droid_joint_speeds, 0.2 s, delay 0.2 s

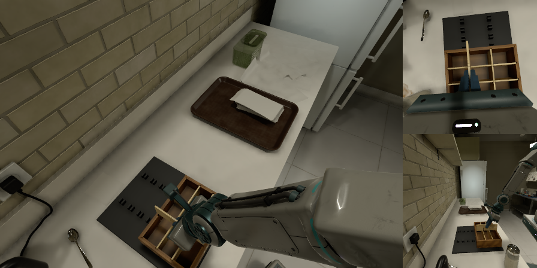R joints -29 22 -9 128 21 3 -16, 514 170 123, 43 13 -89, 29 -96 0, 3. Torso joints 580. Camera 340 254 734, 46 -41 -78, -65 -76 1

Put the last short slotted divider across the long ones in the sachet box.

[0.13, 0.08, 0.14, 0.03, 0.00, -0.12, -0.02, 1.00, 0.000]
